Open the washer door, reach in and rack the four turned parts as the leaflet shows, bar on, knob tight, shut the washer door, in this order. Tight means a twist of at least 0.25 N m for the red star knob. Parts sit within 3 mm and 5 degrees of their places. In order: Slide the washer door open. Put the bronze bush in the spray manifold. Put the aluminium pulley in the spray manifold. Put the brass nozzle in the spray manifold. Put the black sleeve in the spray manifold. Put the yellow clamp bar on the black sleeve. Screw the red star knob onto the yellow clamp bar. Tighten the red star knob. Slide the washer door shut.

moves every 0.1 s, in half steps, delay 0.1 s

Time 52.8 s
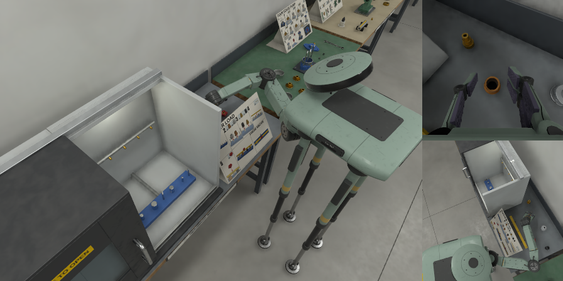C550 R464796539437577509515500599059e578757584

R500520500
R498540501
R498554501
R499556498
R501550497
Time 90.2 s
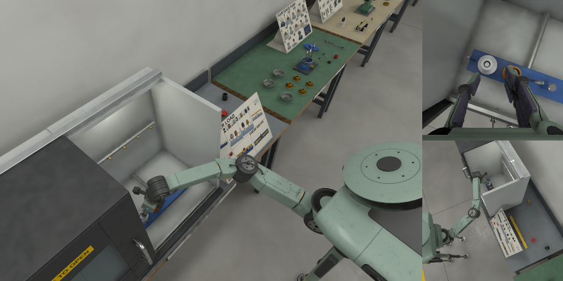C550 R434781395466593514535499594049e535744424

R613488526507496510500
R612492527506494508500
R611492530506494505500
R613494533505496504500
R612494534505496504500
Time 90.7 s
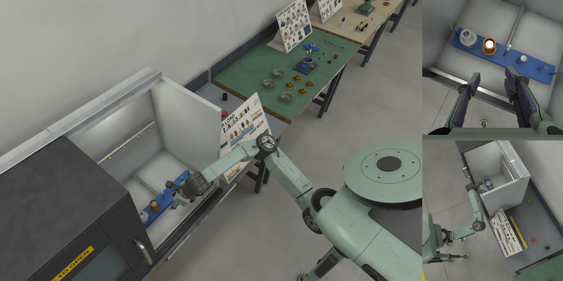C550 R463778402457588519531495595049e558741448

R613494536503496505500
R612492539502496503500
R608492539502496503500e601516544
R604492545504496502500e605522539
R603488553503496500500e612528534
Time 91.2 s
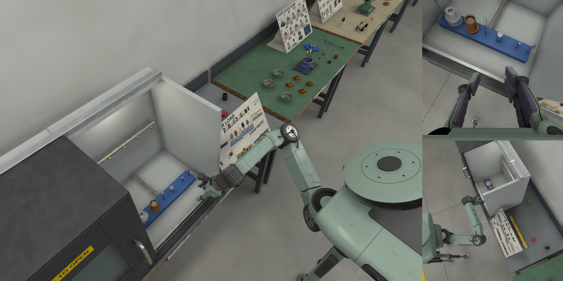C550 R492775412451585521528493596049e584741462

R598484561503496500500
R593482567
R586480574502496499500
R577480583502496499500
R569478589502496499500
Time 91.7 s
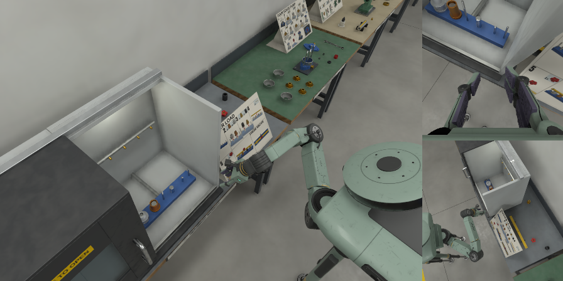C550 R517771428449583521525491596049e615750469

R563476595503496498500
R561472599503496498500e574546490
R556470598503496498500e558538489
R551470598
R550468599502498499500
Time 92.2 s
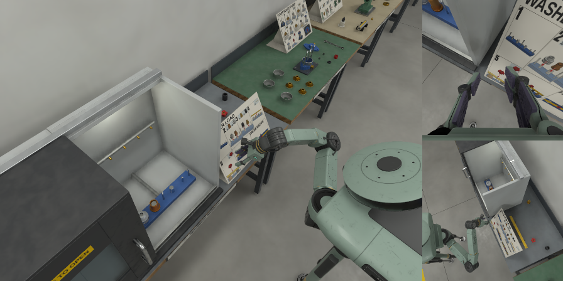C550 R534765452448583521521489597049e637762467

R549466598502496499500
R547464596503496498500
R549464598502496496500e538472481
R551460598e535464480
R555458596500498497500
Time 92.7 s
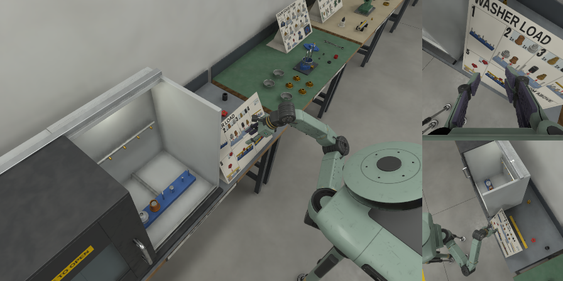C550 R546756477449584520517487598049e647762463

R555458596500496497500e515466487
R553458594499496498500e514454485
R555456593499498498500e500452490
R552456593499498496500e492446491
R552456593499496496500e483442493
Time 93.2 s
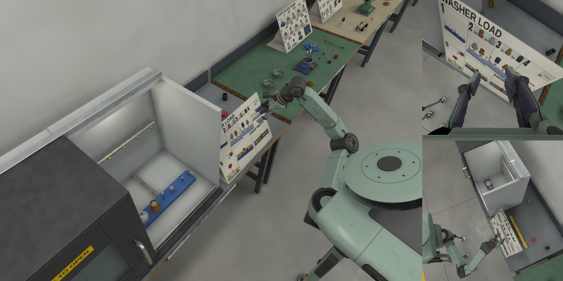C550 R561745502450585517513489598049e651753460

R546460580500496497500e476448497
R536468563500498497500
R521480541500500497500
R507492517
hold
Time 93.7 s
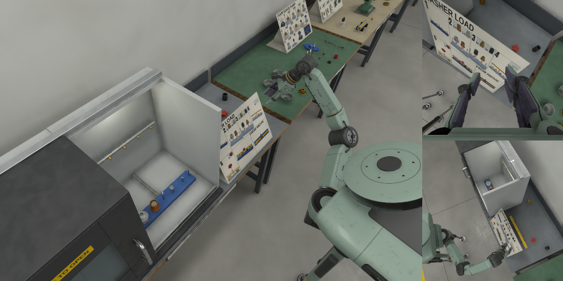C550 R571736520452587514510490599049e645741459

hold
hold
hold
hold
R500502500
hold
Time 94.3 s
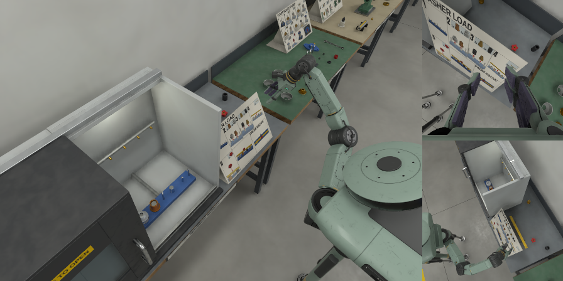C550 R571735521452587514510489599049e645741459

hold
hold
B503501500
B509505500
B519511500
B530518500
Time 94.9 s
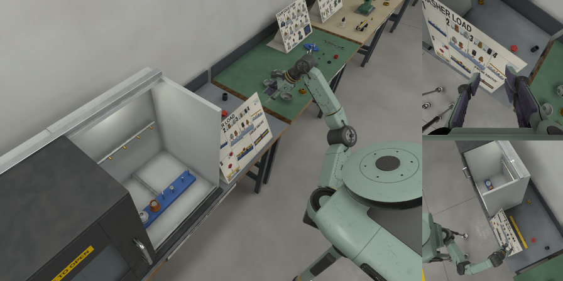C550 R570735522452587514510489599049e643741460

B539523500
B547528500
B553532500
B556534500
B559536500
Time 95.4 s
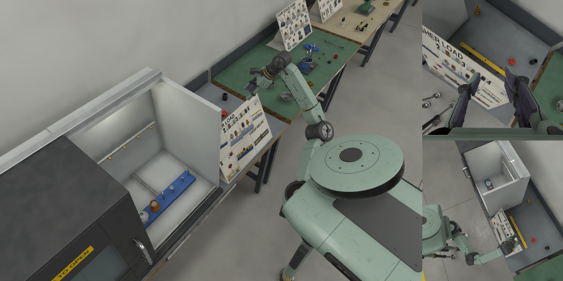C550 R544736530452587514510489599049e621741467

B559536500
B557534500
B553532500
B549529500
B541525500
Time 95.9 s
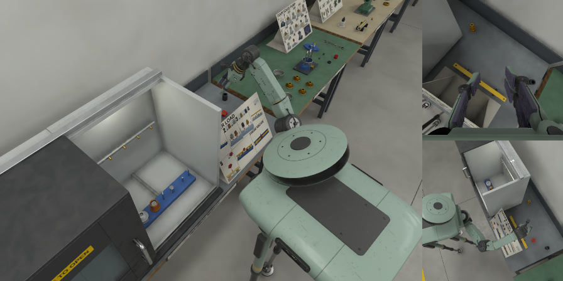C550 R511736540452587514510489599049e587741477

R502498499 B532519500
B523514500
B514508500
hold
hold
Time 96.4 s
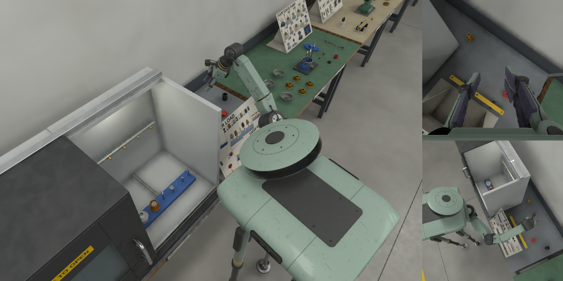C550 R496736545453587514510489599049e570741483

hold
hold
hold
hold
hold
R497502500
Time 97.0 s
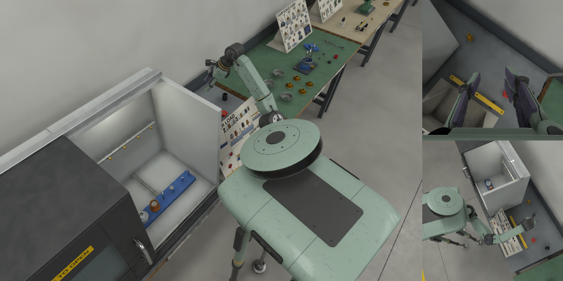C550 R497736545452587514510489599049e570741483

R486508500499498498500
R464520498498494497500e483494504
R438534495497490495500e471490508
R411550491495486493500e456492514
R393564487494482492500e442494518
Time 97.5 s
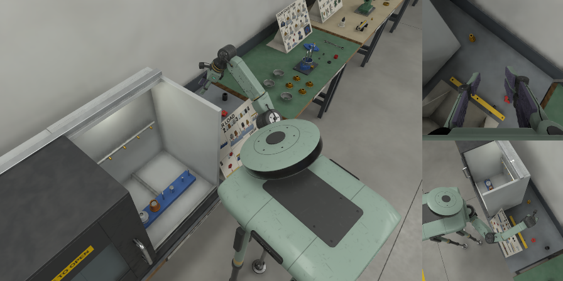C550 R487741544454588510505491599049e566740484

R379578480495480489500e432490518
R373588471494480487500e424488514
R371598465494480487500e418486511
R375604460494480487500e415488508
R382608456495482486500e413488504
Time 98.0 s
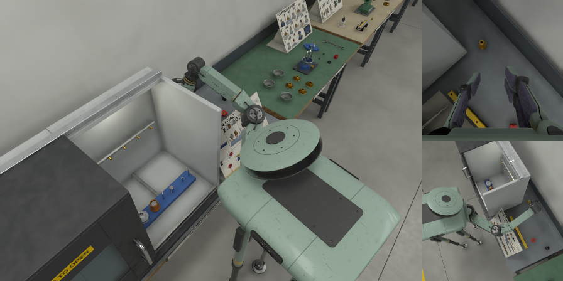C550 R455763538464593497486498599049e548738488

R397602457498484487500e420490497
R411596460499486488500e421486492
R422590464502488489500e426486488
R439576472503492491500e439488486
R451564475504492492500e446488486
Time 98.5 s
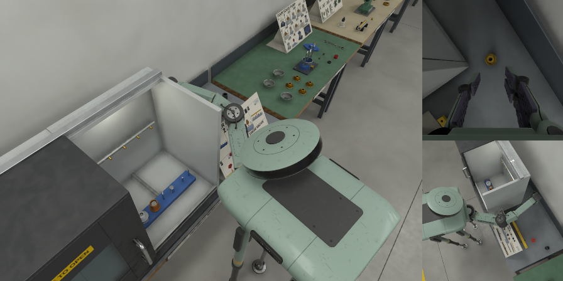C550 R431789527476597492473502596049e526735487

R463552482504494495500e456490486
R473538489505496497500e468492488
R484524494e480494492
R492510496502500499500
hold
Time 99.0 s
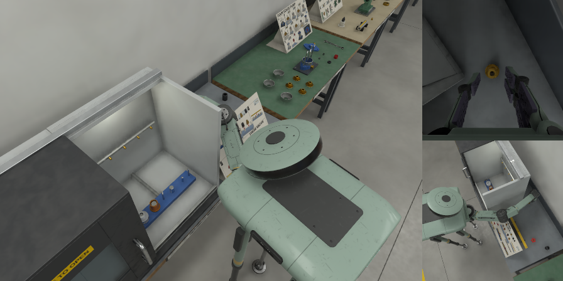C550 R424799524480598494470500595049e515733484

hold
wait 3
R500498500
R502498499
hold
hold
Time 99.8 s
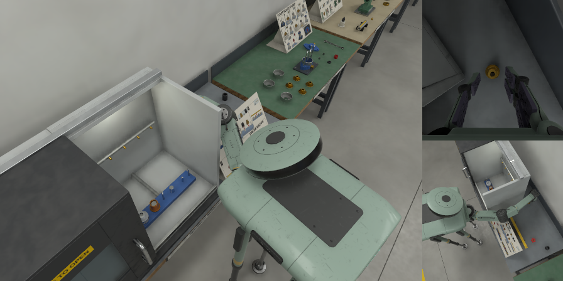C550 R424799523480598494470500595049e515732484

hold
R498504501
R498530501
R498564501
R500572500
R500544500
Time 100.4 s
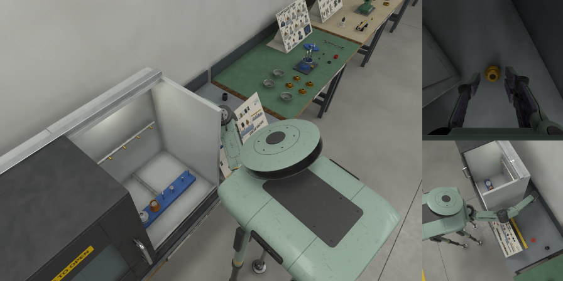C550 R424808524481598494470500595049e515735485

R499512498
hold
hold
hold
hold
Re490480490
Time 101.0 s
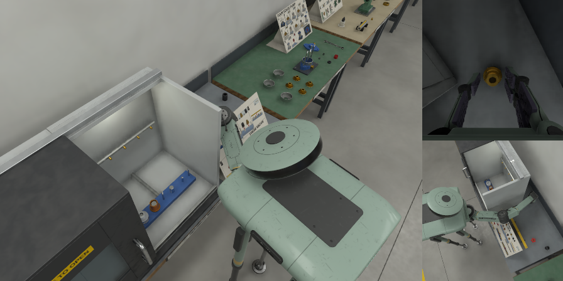C550 R423811523480598494470500595049e515737486

Re483468483
Re480464478
Re483474483
hold
hold
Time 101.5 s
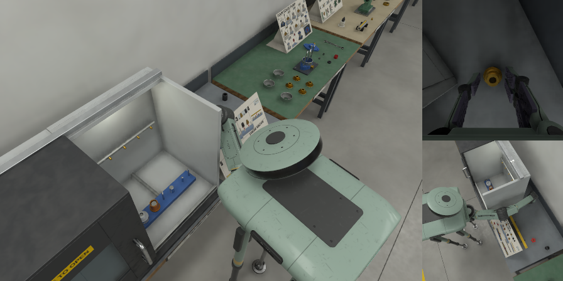C550 R423811523480598494470500595049e512731483

hold
R500500500500500500460
R500500500500500500460
R500500500500500500460
R500500500500500500460
R500500500500500500466
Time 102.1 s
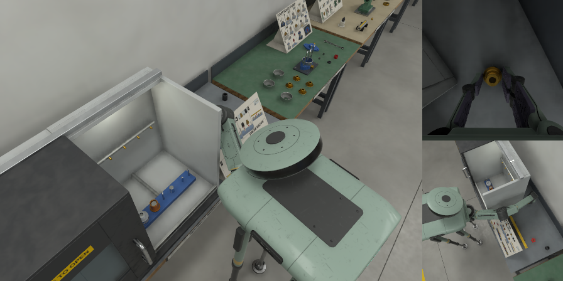C550 R423811524480598494470500595034e511731482

hold
hold
hold
R500494500
R500478500e507500503
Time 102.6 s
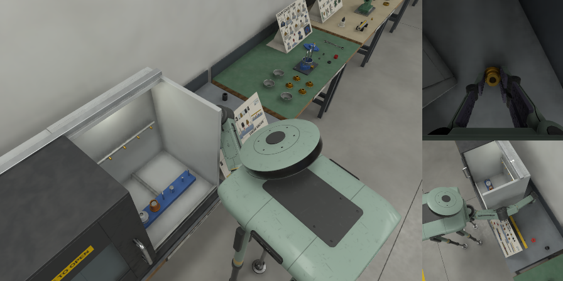C550 R423811523480598494470500595028e511731482

R500464500e511502505
R500460500e512506506
R500468500e509506506
R500482500
hold
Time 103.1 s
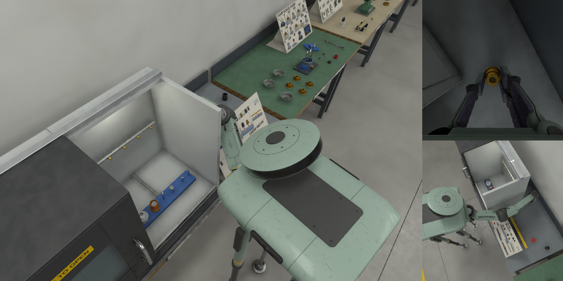C550 R423803524480598494470500595028e514731483

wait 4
R503496500500502500500
R510490500498506501500
R520484501497510502500e529498507
R529476499495514503500e543500509
R537472501493518505500e553498509
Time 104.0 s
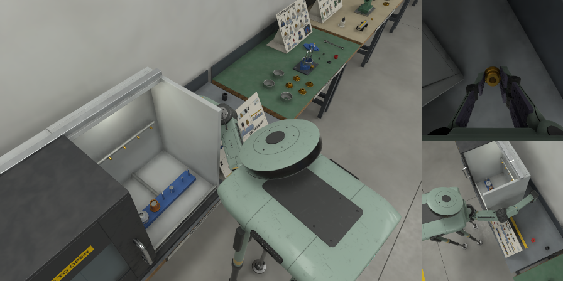C550 R425801524479598494474501596028e517731484

R544462501492522506500e563494507
R553452502493526507500e575496506
R563440503491528508500e586498504
R574430505491530508500e595500500
R581418505490532510500e600500494
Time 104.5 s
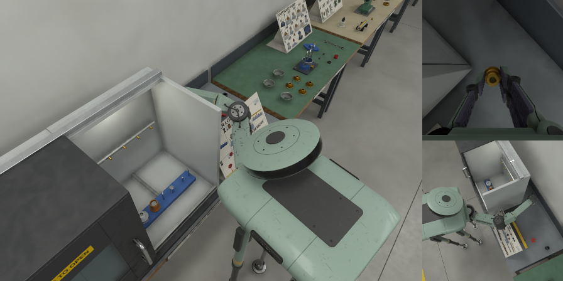C550 R437791524472596493494505600028e534730485

R588412504491534511500e603504487
R597406503492536513500e608506481
R608402501492536513500e611510474
R616396495490538514500e611512467
R618396491493538515500e606516460
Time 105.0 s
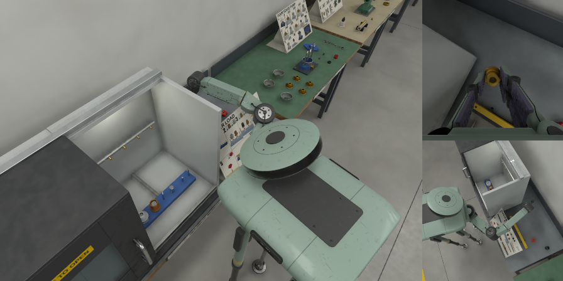C550 R461768525460592497524513596028e562730481

R622398486495538513500e601512452
R620402480495536513500e593512448
R617410475496534512500e583514447
R607420472498534511500e574516449
R592434470498530511500e561510451
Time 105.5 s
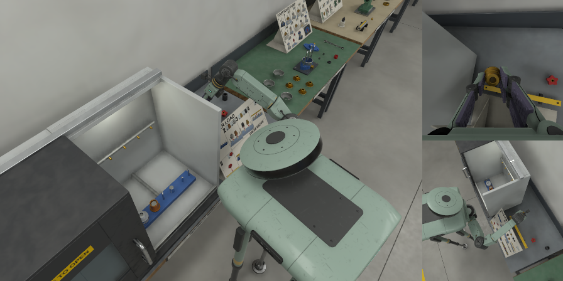C550 R492743521450586509552521583028e587733469

R578446472499526508500e550508456
R563458475500520507500e538506464
R545472481499514506500e526506475
R526484489500508503500e516506484
R513492494498504501500
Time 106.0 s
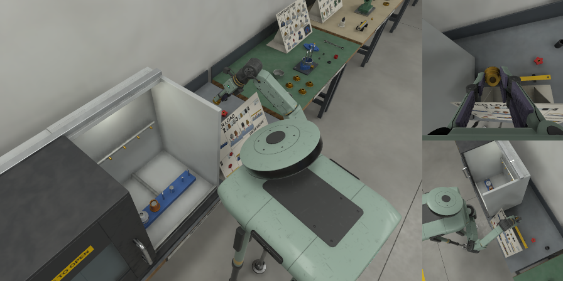C550 R511730514447582521567525570028e600736458

R503496498
hold
hold
hold
B496500500
B489502500
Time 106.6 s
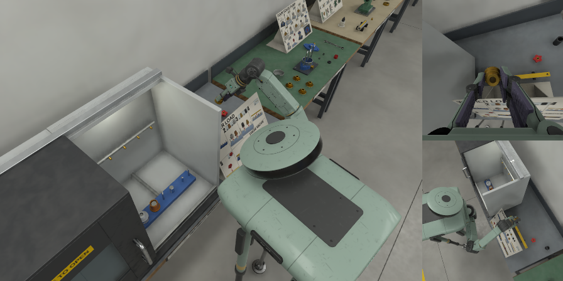C550 R512729513447582521568526569028e600736457

B479505500
B469507500
B458509500
B450511500
B444512499
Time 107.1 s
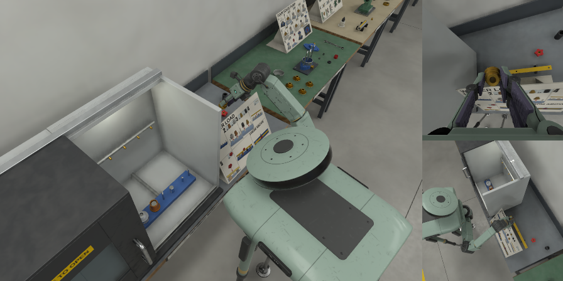C550 R518729503447582521568526569028e607736446

B438513499
B434514500
B430515500
B430515500
B431515499
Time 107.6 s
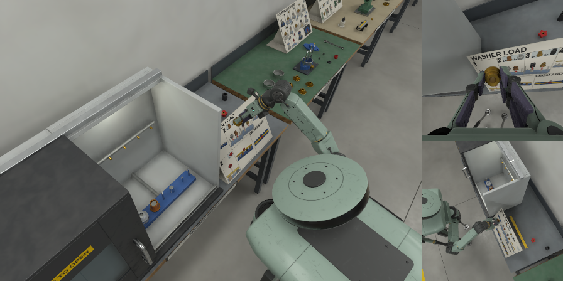C550 R535729474447582521568526569028e623736417

B434515499
B438514499
B441513500
B448511500
B455509500
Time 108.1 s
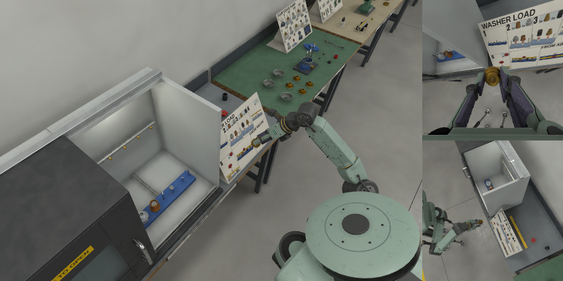C550 R552729443447582521568526568028e640736387

B466507500
B474505500
B484504500
hold
hold
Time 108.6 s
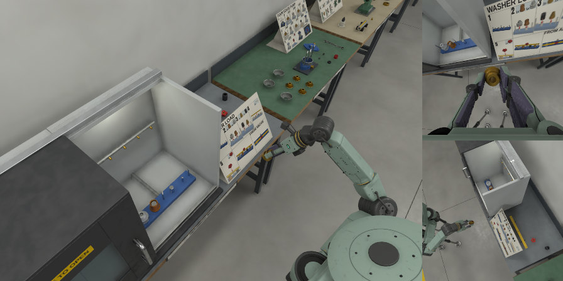C550 R561729428447582521568526568028e648736372

hold
hold
hold
hold
hold
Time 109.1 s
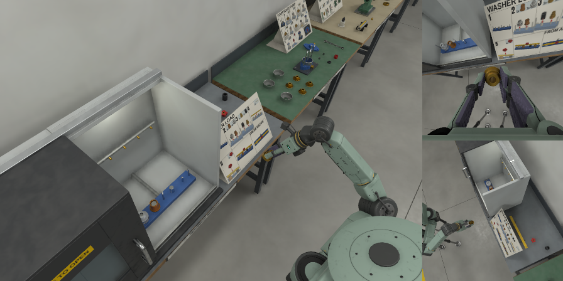C550 R560729428447582521568526568028e648736372

R477510494500502497500
R449524490500504493500
R425538487502506489500
R412544486502506489500e459490539
R406546485502508489500e445506561
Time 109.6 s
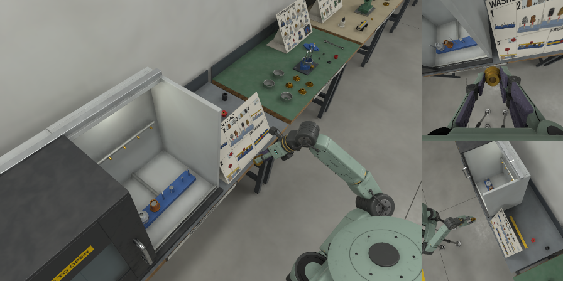C550 R549735426453585524572522566028e645733373

R402548486501508487500e434506566
R402548486504508488500e426500559
R402548483504508488500e419502559
R405548486502508489500e409512562
R407550492499510488500e406502551
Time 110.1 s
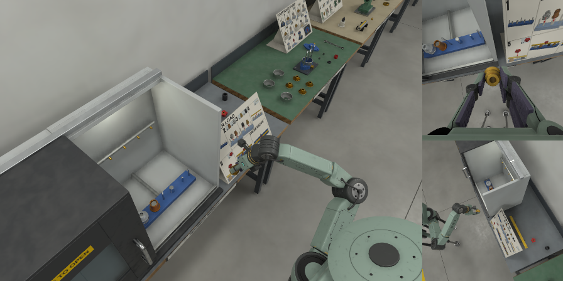C550 R524748422465589528578512561028e627733389

R404552499499512488500e401492540
R404548506498512490500e397506541
R407548517496514491500e390514538
R409550527494516492500
R410550536493520493500
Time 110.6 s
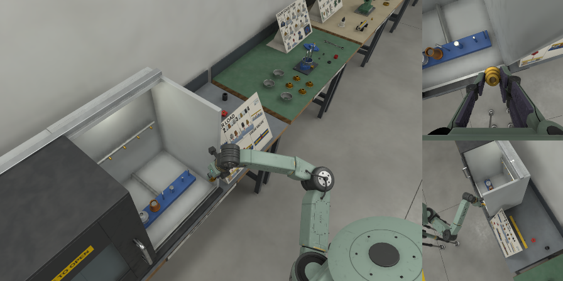C550 R499761424478593528586505551028e601735401

R414548541491520494500
R416548547490520492500
R416550551490520492500
R419548552493520493500
R424548548494520495500
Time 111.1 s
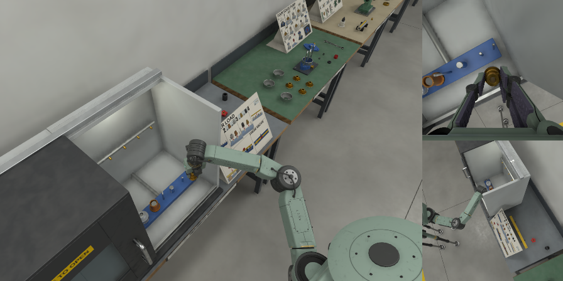C550 R477775435490597522594502535028e571738403

R438544541495514496500
R459534531499508498500
R482518520
R496504508
hold
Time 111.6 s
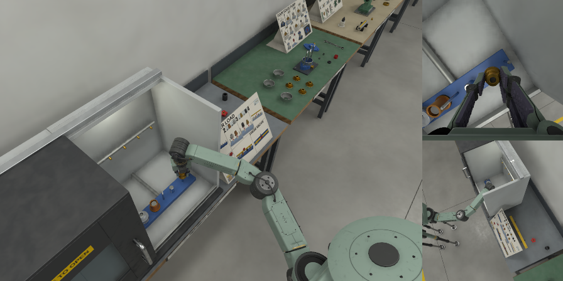C550 R465784443495598520596500527028e551744399

hold
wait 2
R501498502
R500498503
hold
hold
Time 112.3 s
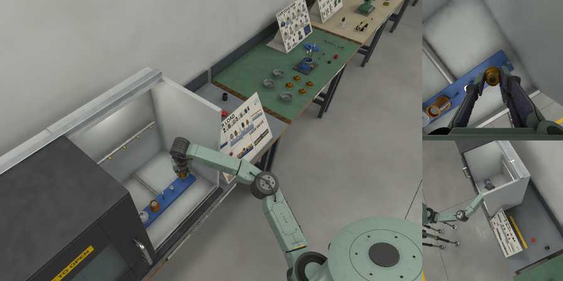C550 R465784443494598520596500527028e551744400

hold
R497510500
R494522499
R494532499
R499532498
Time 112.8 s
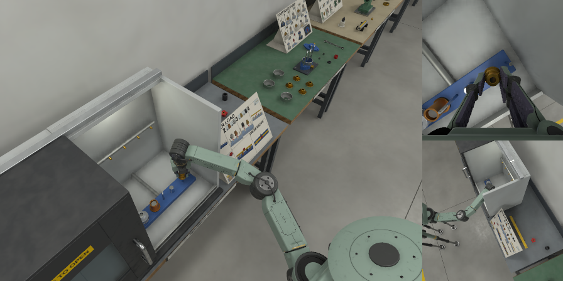C550 R464787443494598520596500527028e551745400

R502532499
R500534500
R500532500
R502530499
R502518499
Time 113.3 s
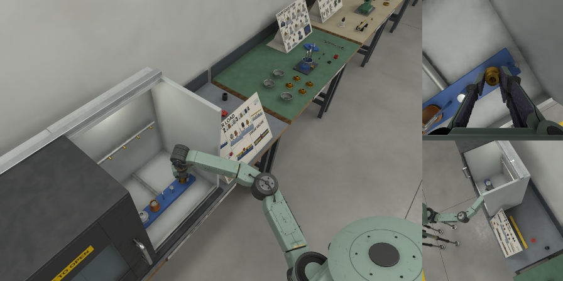C550 R464796443494598520596500527028e552749402

hold
hold
R500502500500500500514
R500502500500500500512
hold
hold
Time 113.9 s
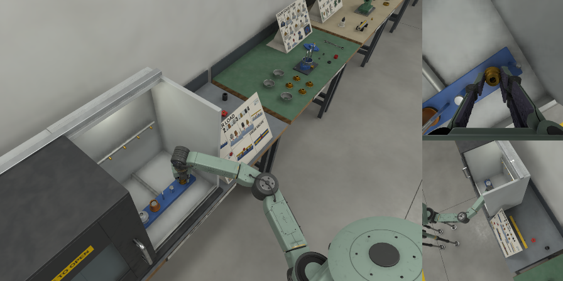C550 R464798443494598520596500527033e553750402

hold
hold
R499484498
R500460497
R506442491500500500515
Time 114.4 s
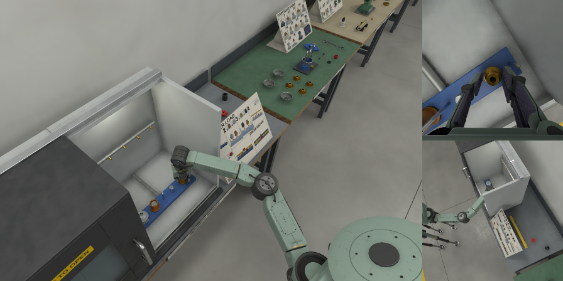C550 R464795443494598520596500527041e553749402

R515440482502500499500
R531442471504498502500
R554440455508494504500
R576438444510492508500e608466515
R584442441512492506500
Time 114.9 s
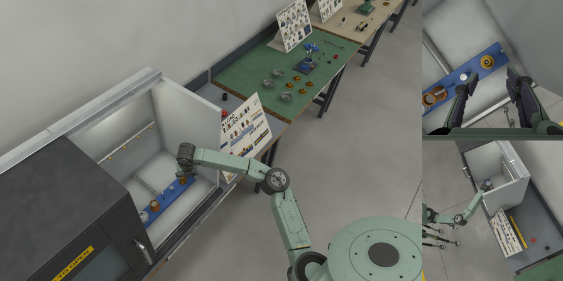C550 R472780436491597524596501529056e561741402

R586446449512490506500
R588446455512488506500
R592442465512488506500
R594440478513486505500
R593438496512484504500
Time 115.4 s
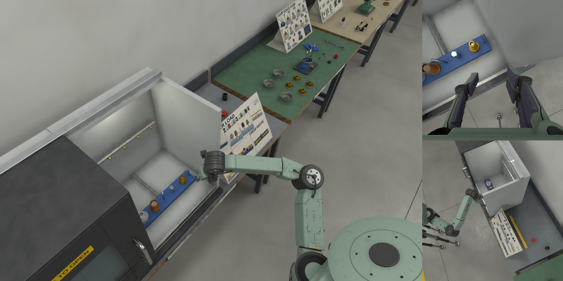C550 R495765424482592535592504538056e591733401

R592434516513482501500
R588432538513480501500
R580436554513480501500
R569440567512482499500e548516488
R562440574510482498500
